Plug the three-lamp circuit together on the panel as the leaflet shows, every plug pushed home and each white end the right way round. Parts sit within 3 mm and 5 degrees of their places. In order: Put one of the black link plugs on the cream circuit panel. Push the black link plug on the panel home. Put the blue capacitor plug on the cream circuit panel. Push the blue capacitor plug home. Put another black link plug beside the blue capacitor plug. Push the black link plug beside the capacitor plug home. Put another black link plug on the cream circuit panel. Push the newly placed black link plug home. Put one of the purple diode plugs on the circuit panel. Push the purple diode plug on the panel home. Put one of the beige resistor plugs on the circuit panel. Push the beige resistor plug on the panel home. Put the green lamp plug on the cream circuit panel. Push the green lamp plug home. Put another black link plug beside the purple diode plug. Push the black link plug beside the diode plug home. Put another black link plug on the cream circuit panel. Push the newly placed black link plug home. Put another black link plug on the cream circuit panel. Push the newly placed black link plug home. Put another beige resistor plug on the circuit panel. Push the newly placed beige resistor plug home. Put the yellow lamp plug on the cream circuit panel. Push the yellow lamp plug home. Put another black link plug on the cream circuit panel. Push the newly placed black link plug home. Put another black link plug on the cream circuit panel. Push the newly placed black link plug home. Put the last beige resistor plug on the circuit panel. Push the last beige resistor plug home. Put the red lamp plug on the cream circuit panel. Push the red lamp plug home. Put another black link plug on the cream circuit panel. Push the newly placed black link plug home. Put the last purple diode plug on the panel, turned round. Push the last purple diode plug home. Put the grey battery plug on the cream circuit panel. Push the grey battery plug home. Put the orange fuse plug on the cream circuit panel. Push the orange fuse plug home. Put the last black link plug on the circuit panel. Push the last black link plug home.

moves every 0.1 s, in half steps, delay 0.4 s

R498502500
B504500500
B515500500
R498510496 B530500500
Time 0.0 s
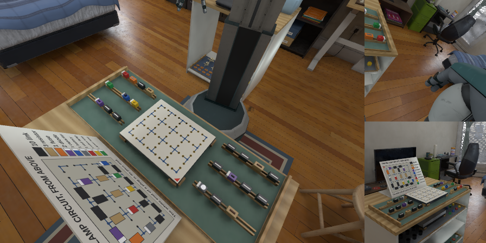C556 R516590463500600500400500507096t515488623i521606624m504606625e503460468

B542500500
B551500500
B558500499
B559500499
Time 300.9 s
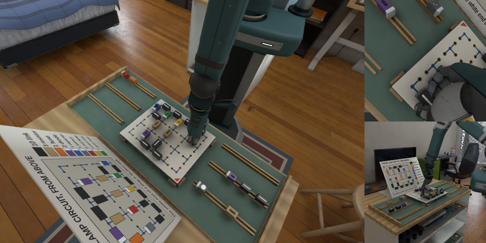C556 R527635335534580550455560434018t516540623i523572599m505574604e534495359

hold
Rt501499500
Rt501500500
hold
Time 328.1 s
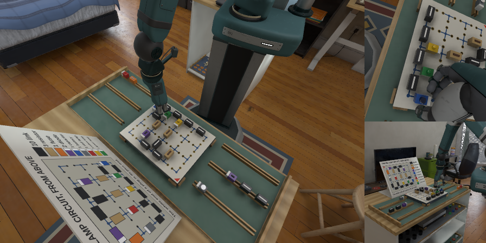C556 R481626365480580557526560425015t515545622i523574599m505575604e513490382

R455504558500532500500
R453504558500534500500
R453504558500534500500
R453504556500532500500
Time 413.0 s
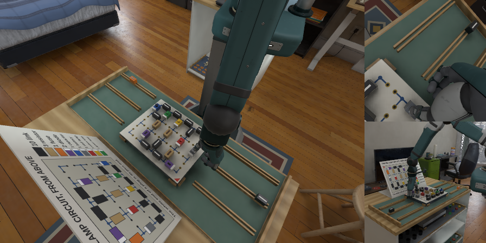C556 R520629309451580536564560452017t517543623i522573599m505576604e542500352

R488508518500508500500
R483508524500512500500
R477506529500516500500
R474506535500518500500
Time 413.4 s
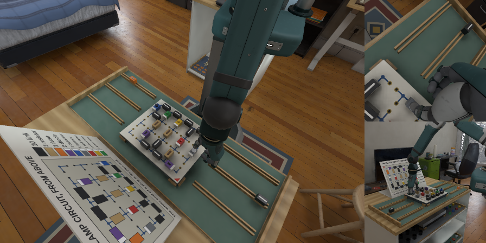C556 R519626311452580537562560450016t515544623i522573599m505576604e541498354

R469508540500520500500
R465510545500522500500
R464510551502524500500
R460510553500528500500
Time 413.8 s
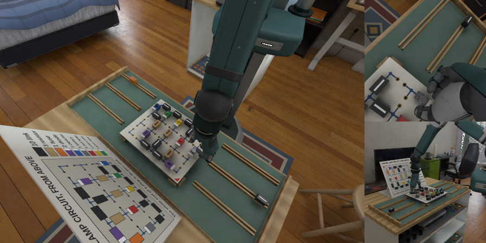C556 R515625317456580542557560444016t515544623i522573599m505576604e538496357

R455510556500528500500
R453510558500528500500
R455508556500530500500
R455506558500530500500
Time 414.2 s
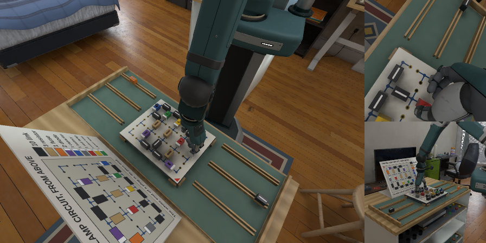C556 R507626329466580550544560434016t515544623i522573599m505576604e532493362

R453506560500530500500
R453508562500530500500
R453508562500528500500
R455508562500528500500
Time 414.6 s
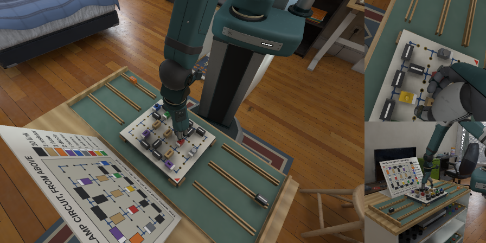C556 R498626340477580556530560426016t515544623i522573599m505576604e524492368

R455508562500530500500
R455508560500530500500
R453508558500528500500
R451508561500528500500
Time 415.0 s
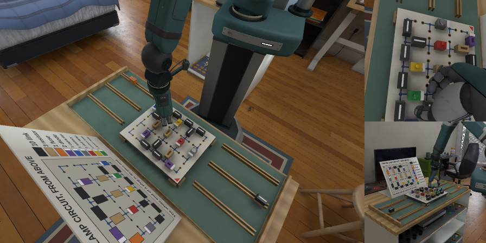C556 R487626356491580560511560421016t515544623i522573599m505576604e516491376

R453508562500530500500
R456508564500530500500
R457506562500528500500
R457506560500528500500
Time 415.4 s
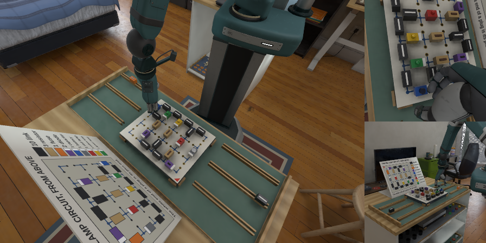C556 R479626368503580560495560420016t515544623i522573599m505576604e510491385

R457508560500528500500
R459508558500526500500
R462506553500524500500
R468506546500522500500
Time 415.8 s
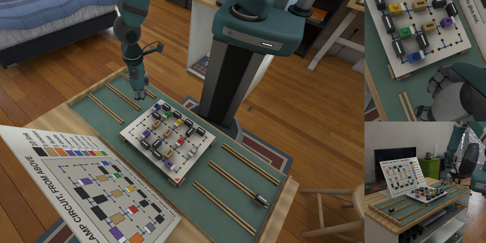C556 R469626381517580558477560424016t515544623i522573599m505576604e504492394

R470508538500518500500
R476508531500516500500
R481506529500514500500
R487508522500510500500
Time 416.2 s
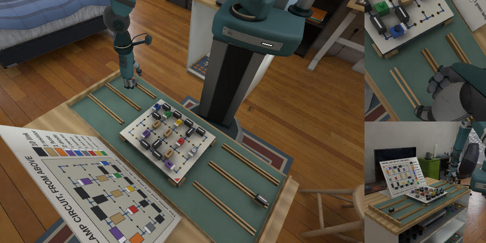C556 R461626394528580553462560430016t515544623i522573599m505576604e499494402

R490514515500506500500
R491522511500504500500
R495528507
R496532502500502502500
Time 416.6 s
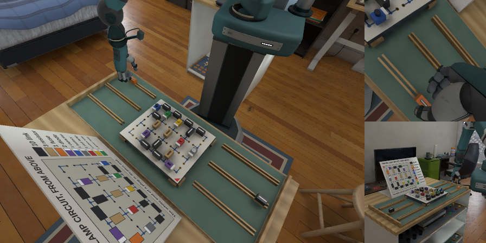C556 R456626401535580549454561435016t515544623i522573599m505576604e497495406

R498534500
R500532500500500500500
R502530500
R502522500
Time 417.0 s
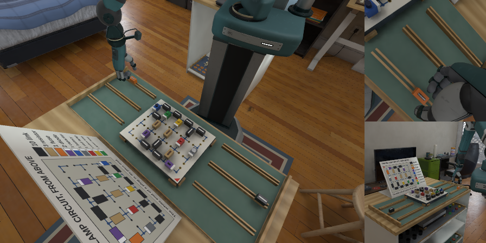C556 R455629402536579549453561436016t515544623i522573599m505576604e495498407

hold
hold
hold
Rt500496500
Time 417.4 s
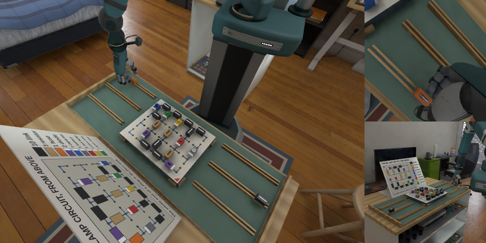C556 R455634402536580548452561436016t515544623i522573599m505576604e493502407

Rt500496501
Rt500495501
Rt500494501
hold
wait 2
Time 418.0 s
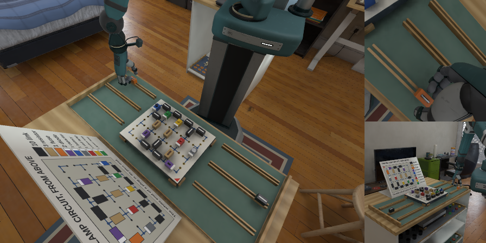C556 R455634402536580548452561436019t515541623i522573599m505576604e493502407

hold
hold
R498510500
R496512500
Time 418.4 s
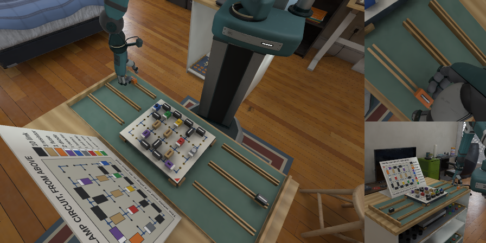C556 R455634402536580548452561436024t515535624i522573599m505576604e493502407

R496518500500502500500
R498524498
R500528498
R500530500
R500526502
R500520502
